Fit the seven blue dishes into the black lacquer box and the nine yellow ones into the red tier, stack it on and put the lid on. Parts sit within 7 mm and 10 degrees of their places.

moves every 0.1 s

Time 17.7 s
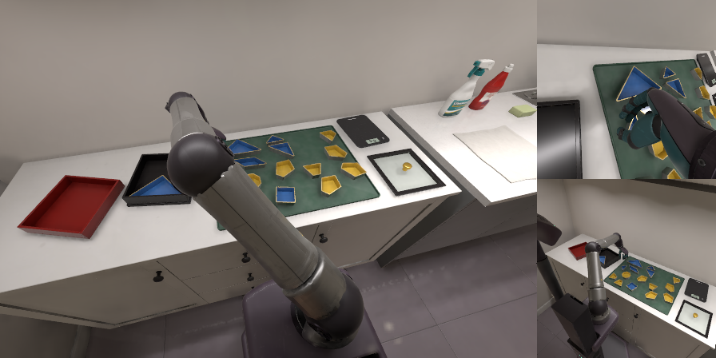C550 R447637399486596476554528579015t515532624i524561625m507562625r490540566l479539559e476557308

R572499551506496497500
R573500550506495497500
R574502550506495498500
R574503550506496498500
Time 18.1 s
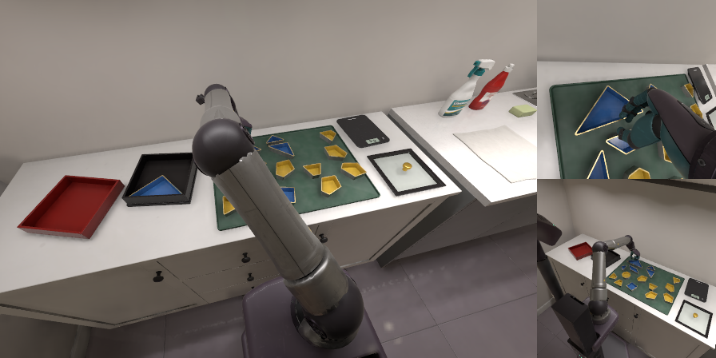C550 R470638415490598481551521583015t515532624i524561625m507562625r490540566l479539559e483557317

R573505549505496498500
R572506547505496498500
R569506543505496498500
R562506538505496498500
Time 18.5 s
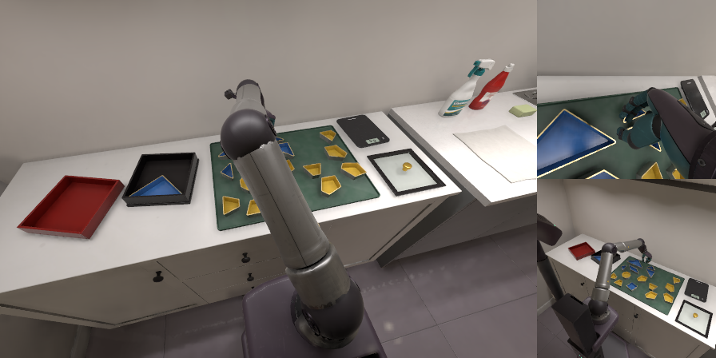C550 R492640431493599486548516586015t515532624i524561625m507562625r490540566l479539559e492560328

R551506531505497499500
R540505524504498499500
R528504516
R516502508502499500500
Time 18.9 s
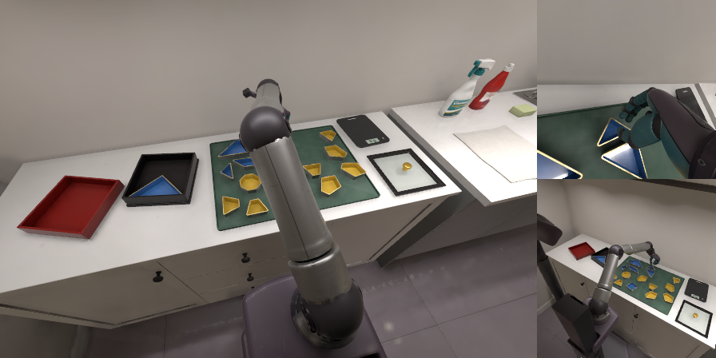C550 R506642440495599489545512588015t515532624i524561625m507562625r490540566l479539559e499563334

hold
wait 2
R501499499500500500500
hold
R501504499
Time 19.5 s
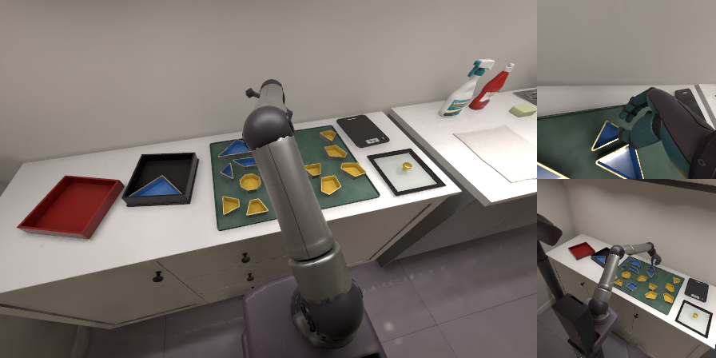C550 R508642441494599490545511589015t515532624i524561625m507562625r490540566l479539559e500563335

R500512499
R499520498
R498524498
R499524498
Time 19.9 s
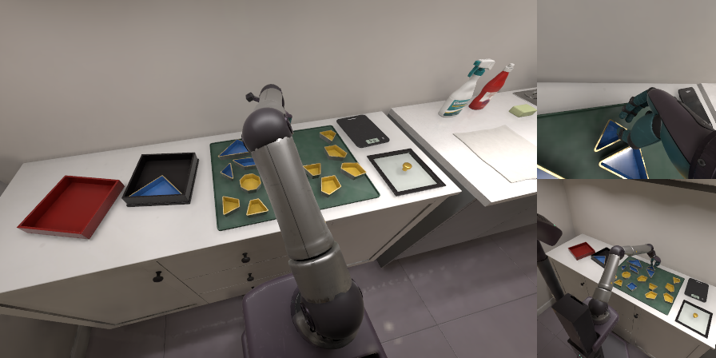C550 R507647441495599490545511589015t515532624i524561625m507562625r490540566l479539559e499565336

R500522499
R500517499
hold
R501504499
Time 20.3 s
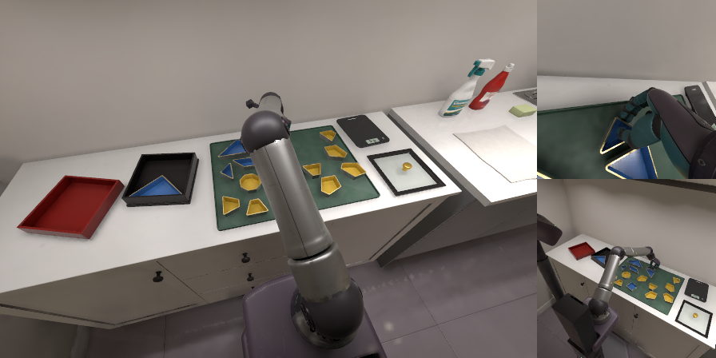C550 R507653441495599490545511589015t515532624i524561625m507562625r490540566l479539559e498567337

hold
hold
hold
Rt500504500i500495500m500495500
hold
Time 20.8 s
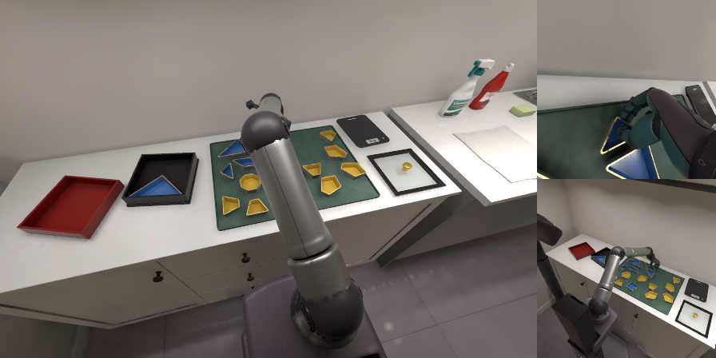C550 R507654441494599490545511589013t515532624i524560625m507561625r490540566l479539559e498567337

Ri500495500
Rt499503500i500495500m499495500
Rt499503500i500495500m500495500
Rt500503500i500495500m500495500
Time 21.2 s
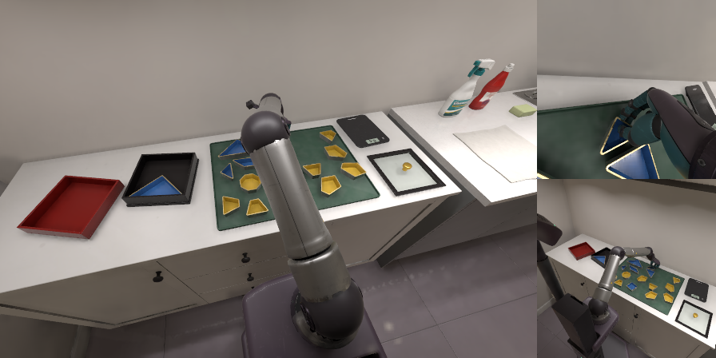C550 R507654441495599490545511589002t515537624i524554626m506554625r490540566l479539559e498567337

Rt500504500m500496500
Rt501504499i499497499m499498499
Rt501513495i498494497m499495497r500500497l500501498
Rt502521491i497490495m499491494l501500497
R500498500t503521490r500500497
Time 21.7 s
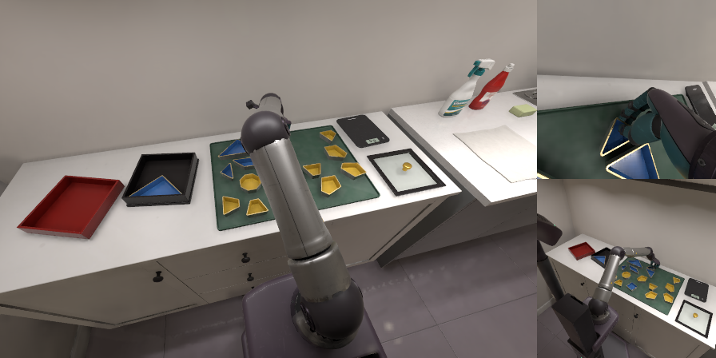C550 R507654441495599490545511589000t515539624i523552625m506552625r490540564l479539558e498567337

R500489500t503521491i498489495m499490494r500500497l501500498
R499477500500499500500m499490495r500500497l500500498
R495461496500495500500l500500498
R487452491500489500500r500500497l500500498
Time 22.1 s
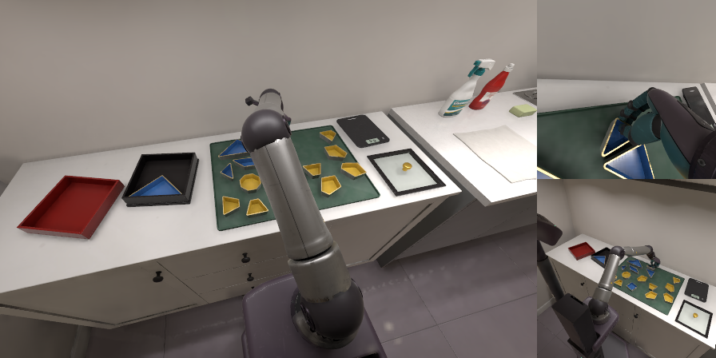C550 R507648441495599490544511589000t515539623i525551625m506552625r490540561l479539555e499565336

R470455478500482500500e499469474
R453465465500477500500i496490496r500501497l500501498e495466466
R440479455500474500500
R434489450500473500500
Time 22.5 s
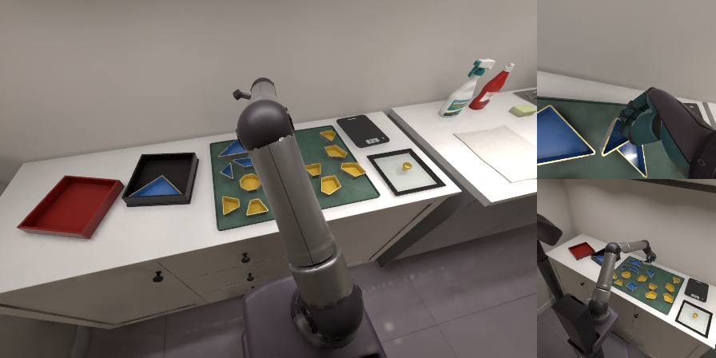C550 R494636432497599489523511597000t515539623i523552625m506552625r491541558l479540553e498554326

R433495448500473500500r499501498l500501499
R433497447500472500500
R433497446500472500500
R431497446500472500500
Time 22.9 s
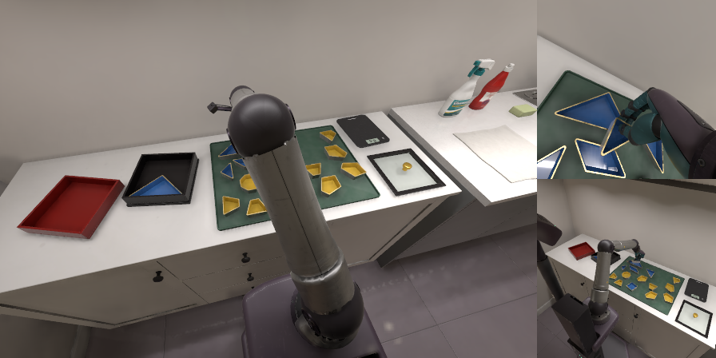C550 R473635416501599489493511599000t515539623i523552625m506552625r490542556l478541552e497546315

R431500446500472500500r500502499l500501499
R431502447499472500500
R430503447499472500500
R429503447499473501500
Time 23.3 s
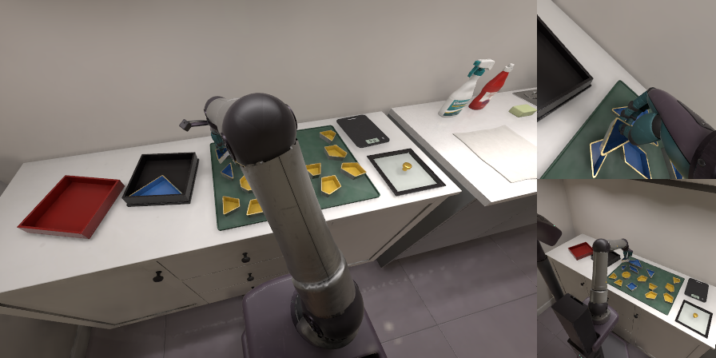C550 R451635399505599490463511592000t515539623i523552625m506552625r490543556l478542551e497542308

R430503448500473501500
R432504450500473501500
R439503454500475500500
R446502459500478500500
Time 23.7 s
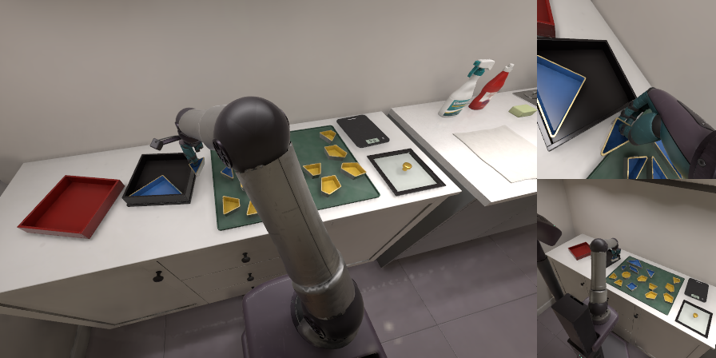C550 R429637384507599491438511578000t515539623i523552625m506552625r490543556l478542551e494542306

R457500467500483500500
R467499475500488501500
R480499485500493501500
hold
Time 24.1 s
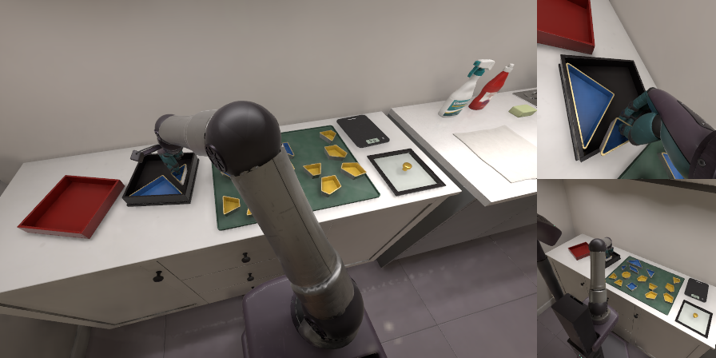C550 R417637375508599493427511567000t515539623i523552625m506552625r490543556l478542551e492544306

Rt502520492i498489495
hold
hold
hold
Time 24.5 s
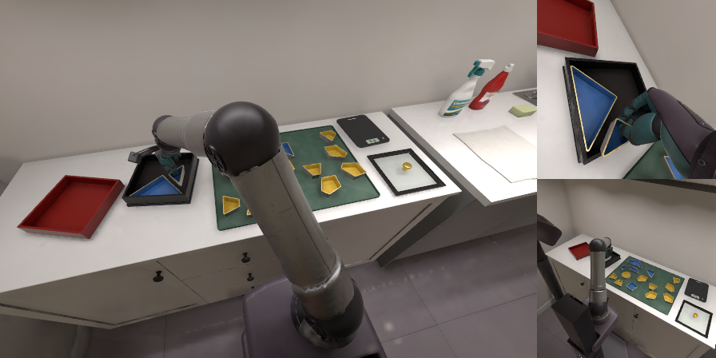C550 R416637374508599493426511566000t515539624i524551625m506552625r490543556l478542551e492544306

R503507498499501501500
R505515496499502502500
R505521496
R504522496
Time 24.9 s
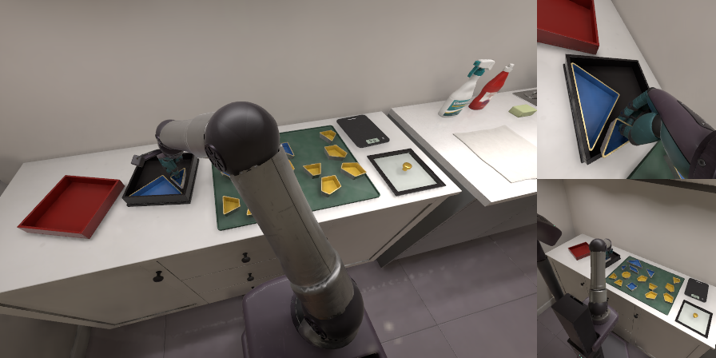C550 R417641373507599492427510567000t515539624i524551625m506552625r490543556l478542551e492544307

R502520497
R501518498
R500515499
R500512500
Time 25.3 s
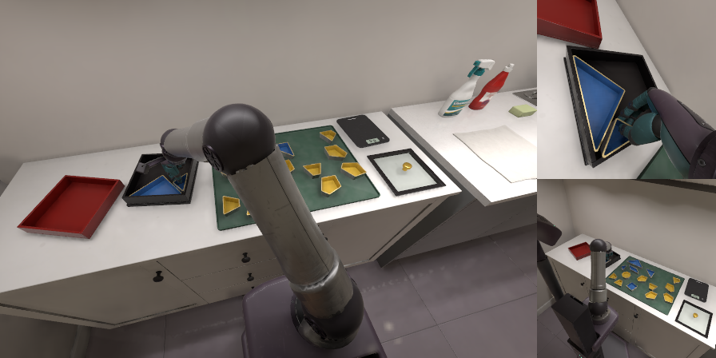C550 R417647373506599492427510567000t515539624i524551625m506552625r490543556l478542551e490546309

R501508500
hold
R501501499
hold
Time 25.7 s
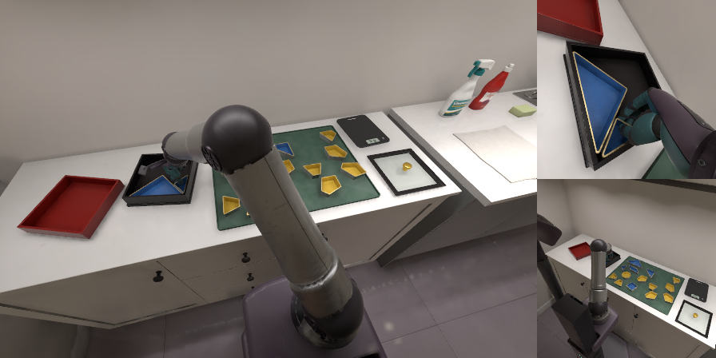C550 R417650373506599492427510567000t515539624i524551625m506552625r490543556l478542551e489547309

hold
Rt501511496i498495498m500495497
Rt501500500i500501500m500499500
Rt500498500i500502500m500502500
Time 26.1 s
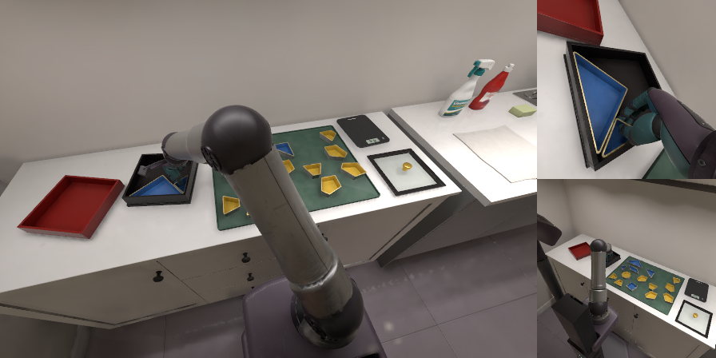C550 R417650373506599492427510567000t515538624i524552625m506552625r490543556l478542551e489547309

Rt500496500i500504500m500504500
Rt500494500i501510501m500508500r500499502l500499501
Rt500494500i500509500m500508500r500496504l501497503
Rt500498500i499506500m500505500r500499505l500499504
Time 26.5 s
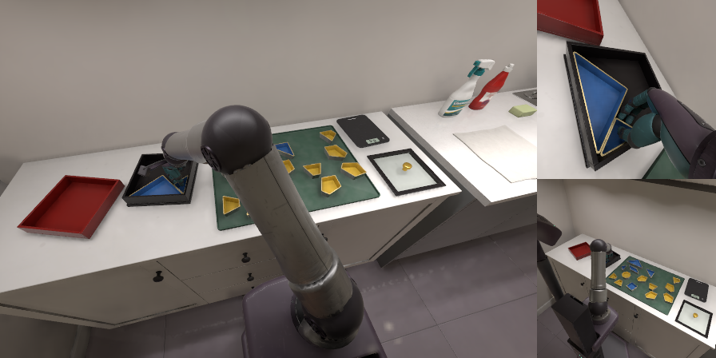C550 R417650373506599492427510567013t515532624i525560626m506560625r490542557l478541552e489547309

Rr500499503l501498504
R502492500500499501500r500500506l501499506
R503479501500496500500
R511468505500490500500r500499505
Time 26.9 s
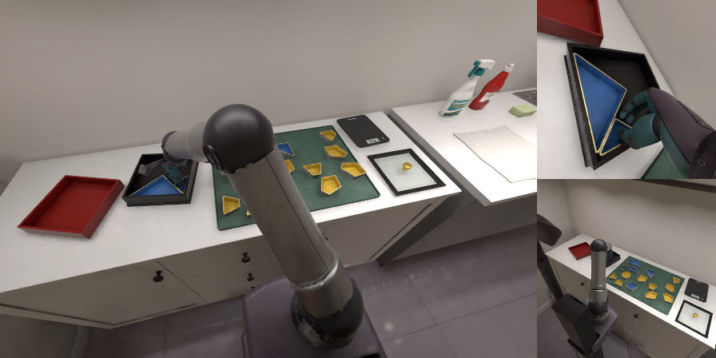C550 R417648373506599492426510566014t515532624i524562625m506561625r490540564l479539558e490546309

R526462512500481500500r500500502
R545467520500472500500
R563479527500465500500e560498534
R575491530500461500500
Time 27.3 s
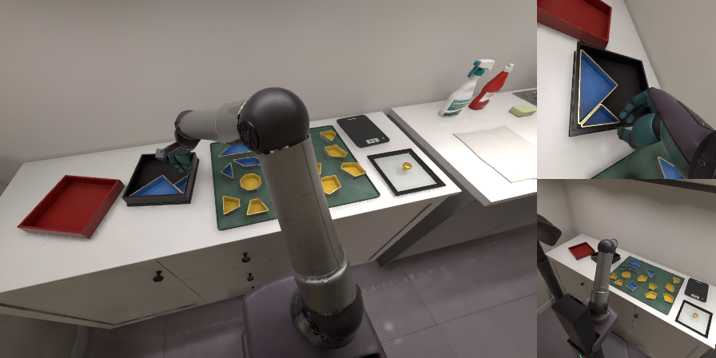C550 R428638379509599494412511546014t515532624i524562625m506561625r490540566l479539559e505543316

R580498531500459500500
R582500532500459500500
R584500534500458500500
R585501536500458499500
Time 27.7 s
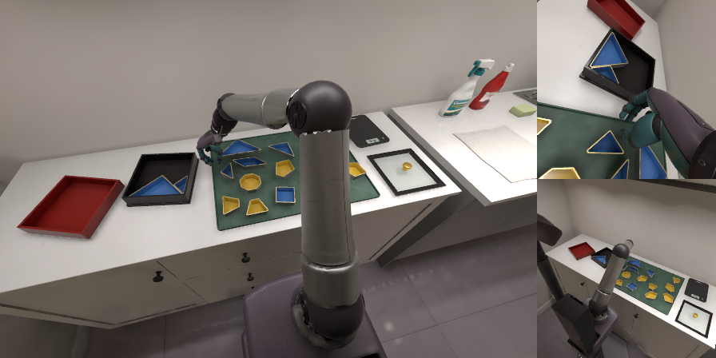C550 R452638389512599499401512503014t515532624i524562625m506561625r490540566l479539559e522547327

R584501537500458499500
R583502537500458499500
R582503536500458499500
R582505535500459499500
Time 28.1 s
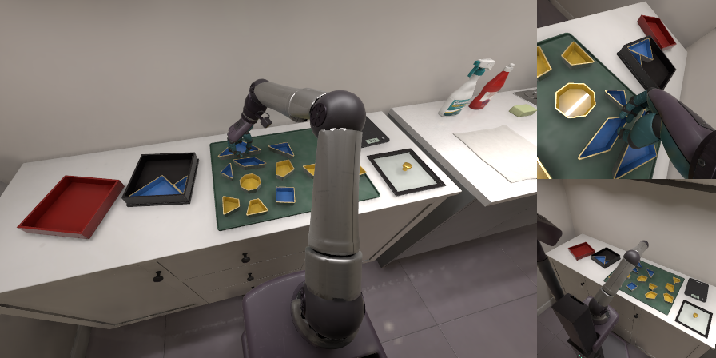C550 R478638401512599505410513459014t515532624i524562625m506561625r490540566l479539559e533557338

R582508532500460499500
R578509529500462499500
R570509526500465499500
R557508522500471499500
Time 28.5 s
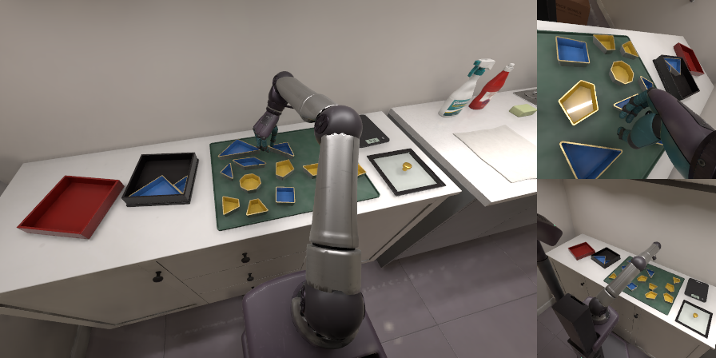C550 R502640412508599511434514426014t515532624i524562625m506561625r490540566l479539559e537570346

R544507517499477499500
R530505511499484499500
R517503505
R508501502500496499500
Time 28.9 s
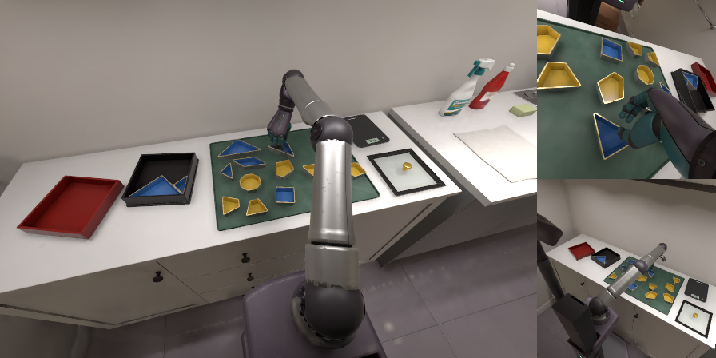C550 R513642417506599511451513414014t515532624i524562625m506561625r490540566l479539559e537580351

hold
R501500499
hold
hold
R499507497501500499500
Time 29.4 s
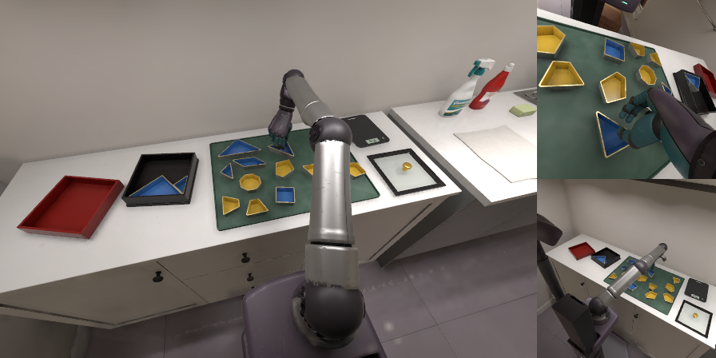C550 R514642417507599512452513413014t515532624i524562625m506561625r490540566l479539559e536580351

R497516496
R497522496
R497524497
R498523498
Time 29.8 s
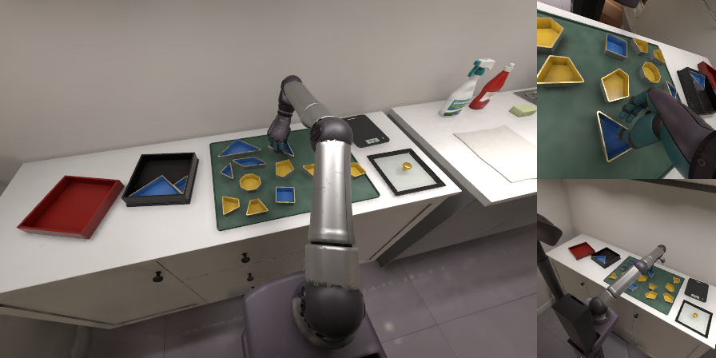C550 R513648416508599512453515413014t515532624i524562625m506561625r490540566l479539559e537580351

R499520498
R500513499
hold
hold
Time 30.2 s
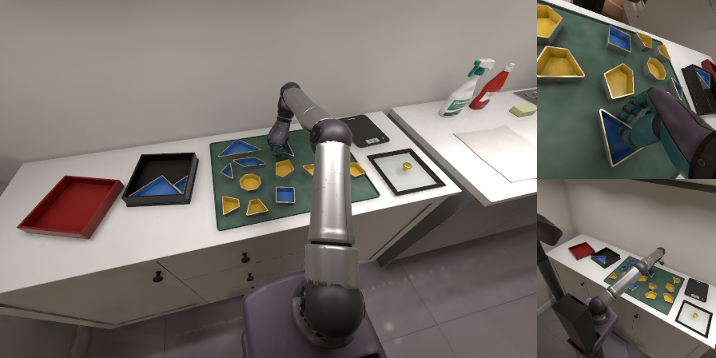C550 R513653416508599512453514413014t515532624i524562625m506561625r490540566l479539559e537582351

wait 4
R500500499
hold
hold
Rt500503500i500495500m500496500
hold
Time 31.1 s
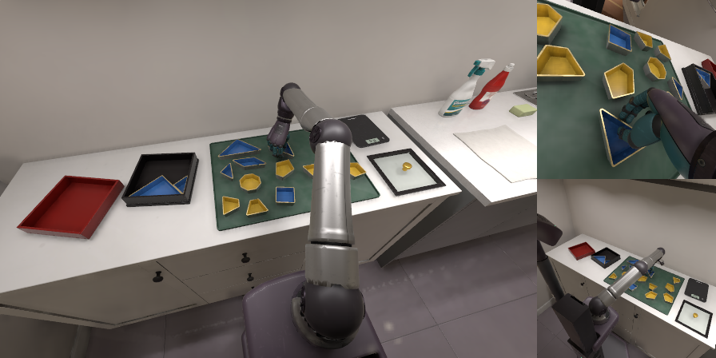C550 R513654416508599512453514413011t515534624i524560625m506560625r490540566l479539559e537582352

Rt500503500i500495500m500496500
Rt500503500i500495500m500495500
Rt500503500i500495500
Ri500495500m500495500
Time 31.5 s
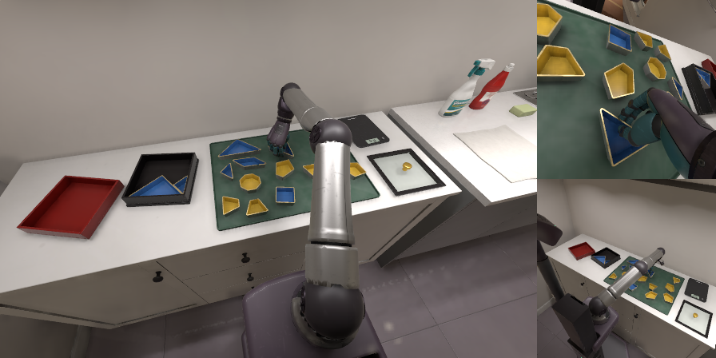C550 R513654416508599512453514413002t515537624i524554626m506554625r490540566l479539559e537582352

Rt500504500i500496500m500496500
Rt501503499i499497499m500499499
R500499499t501512496i498494497m500496497r500500498l500501498
Rt502520492i497491495m499492495r500500497l501500497
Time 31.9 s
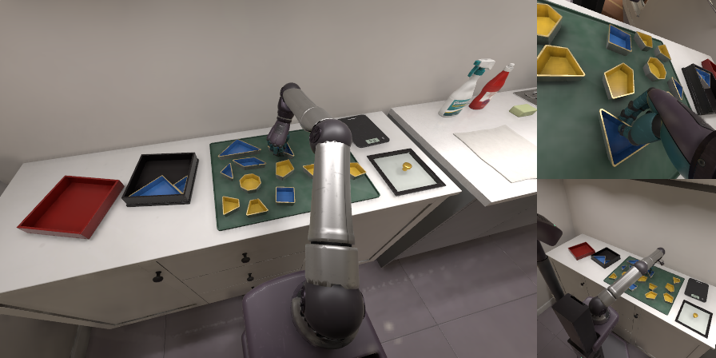C550 R513654416508599512453514413000t515538624i523552625m506553625r490540565l479539558e537582352

R500494498t502521491i498490495m499491495
R501484498i498489495m499490495r500500497l501500497
R499470498501501500500t503520492i498489496r500500497
R494457499501502500500l500500498
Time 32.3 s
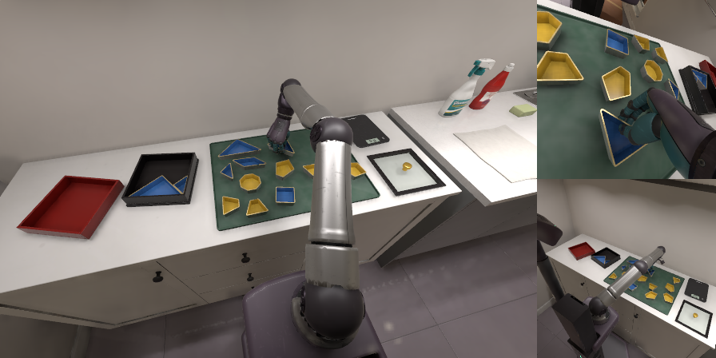C550 R512648416508599513452515414000t515539624i524551625m505552625r490540561l479539555e537580351

R479454496500504500500r500500497l500500498
R459460491500506500500
R440472485500507500500r500501497l500501498
R430483481500507500500
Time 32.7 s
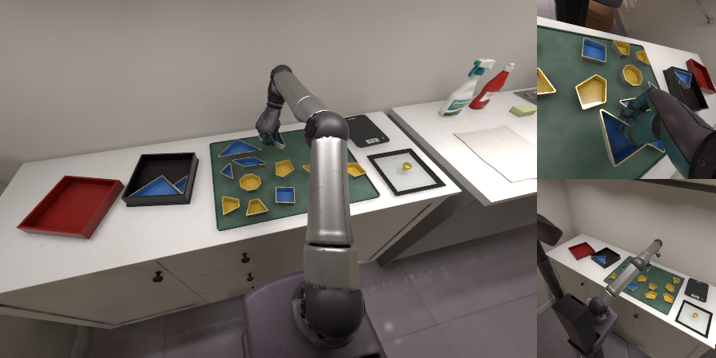C550 R500637414508599512447515417000t515539624i524551625m505552625r490540558l479540553e533575349

R425491479500508500500
R424496480500508500500r500501499l500501499
R425499481500508500500
R426501483500507501500
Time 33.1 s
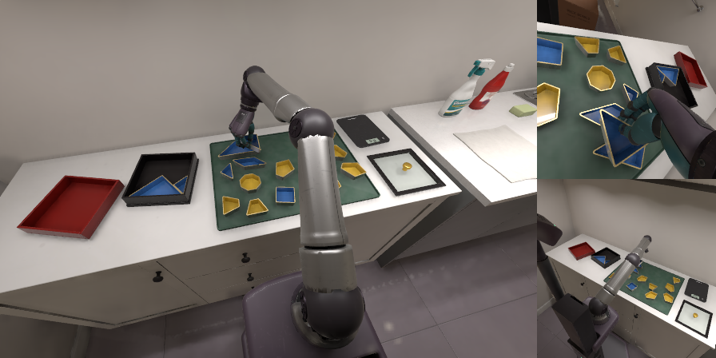C550 R476636408510599511440515421000t515539624i524551625m505552625r490541557l478541552e523572347

R432501485500507501500r499501499l500501499
R440501487500506501500
R456500490
R474499494
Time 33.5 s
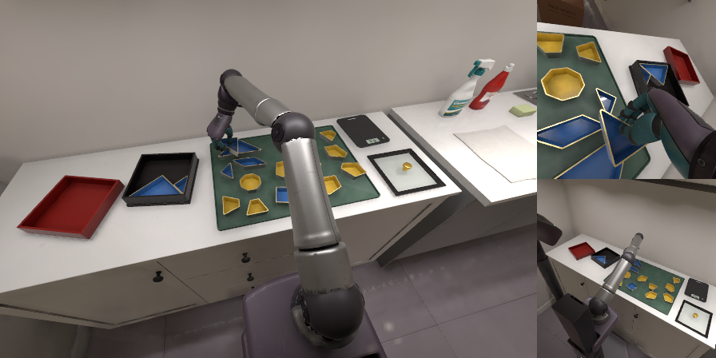C550 R458636404510599510435515425000t515539624i524551625m505552625r490542556l478542551e514574346

hold
hold
hold
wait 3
R502499499
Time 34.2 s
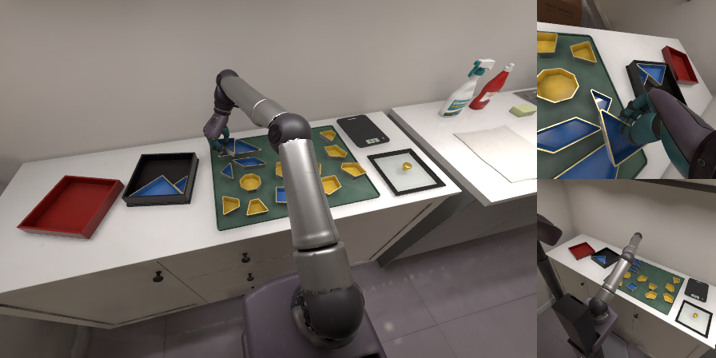C550 R456636404510599510435515425000t515539624i524551625m505552625r490542556l478542551e512574346

R503499499
hold
Ri496489495r500501499
hold
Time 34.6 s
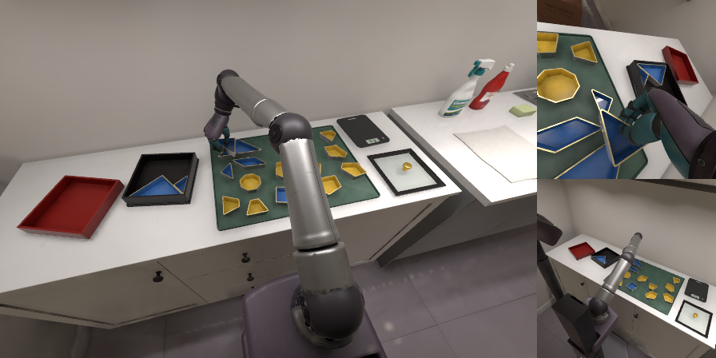C550 R456636404510599510435515425000t515539624i523551625m505552625r490543556l478542551e512574346

hold
B500504500
B500514500
B500529500
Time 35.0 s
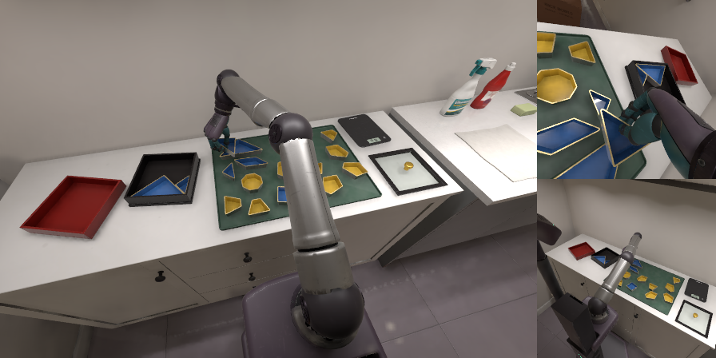C550 R456636403510599510435514425000t514539624i522552625m505552624r490543556l478542551e512574346

B501544500
B501554500
Rm501492496 B501558500
B501557500
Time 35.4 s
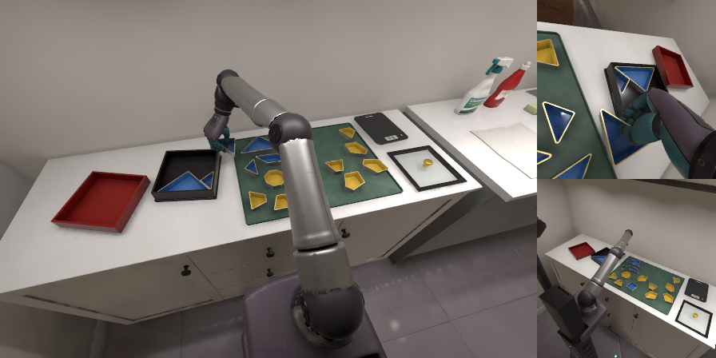C550 R456636404510599510435515425000t514539624i522551625m506552625r490543556l478542551e515574347

B501552500
B500543500
B500530500
B500515500
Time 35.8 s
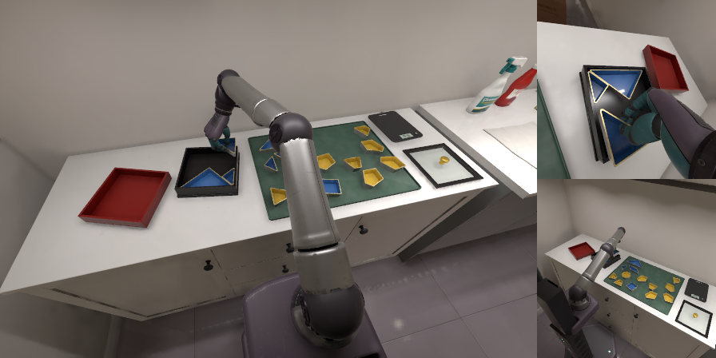C550 R457636404510599511435515425000t515539624i522551625m507552625r490543556l478542551e514574347

hold
hold
hold
hold
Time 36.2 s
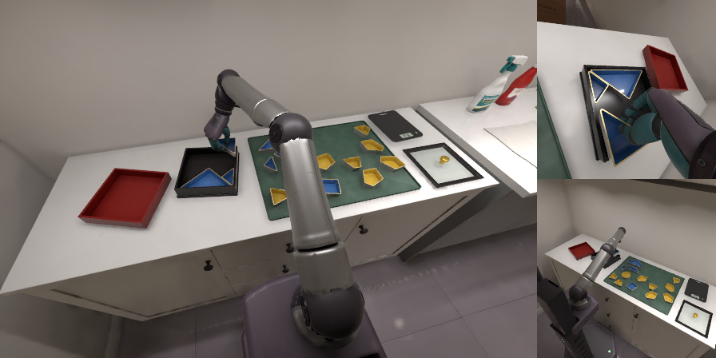C550 R456636404510599510435514425000t515539624i522551625m507552625r490543556l478542551e512574346

hold
hold
hold
R499507498500502501500
R496516498499503502500
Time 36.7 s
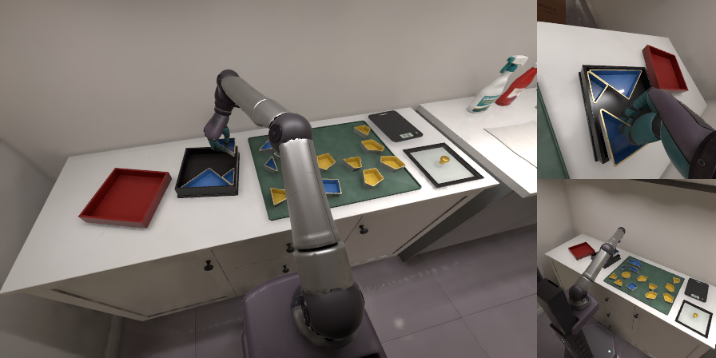C550 R456636403510599510435514425000t515539624i522551625m507552625r490543556l478542551e512574346

R496523498499503502500
R498526498
R499525498
R501521498500501500500
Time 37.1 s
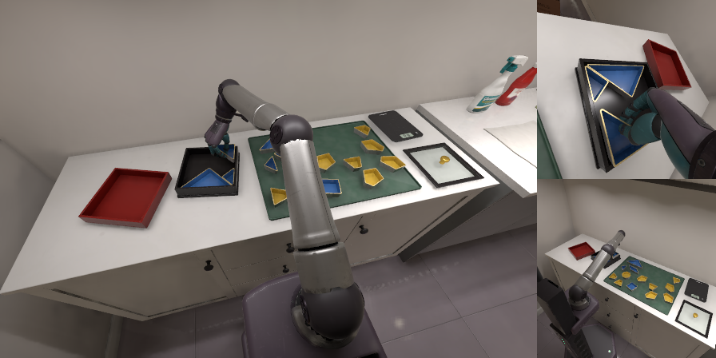C550 R455644403509599509433513427000t515539624i522551625m507552625r490543556l478542551e513576348

R501518498
R502514499i499490495
R501509499
hold
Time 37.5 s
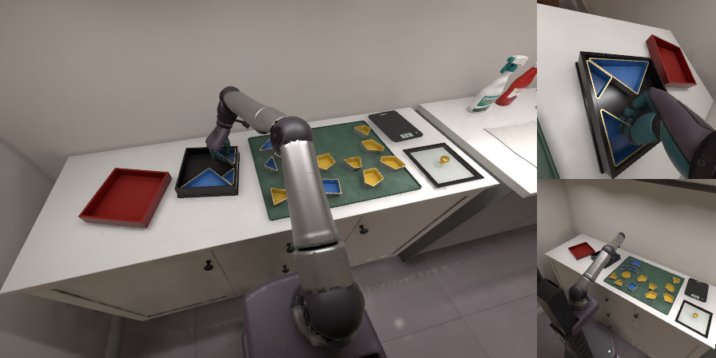C550 R455650403509599509432513427000t515539624i524551625m507552625r490543556l478542551e513578348

R501501499
hold
hold
Rt501511496i498495498m499495498
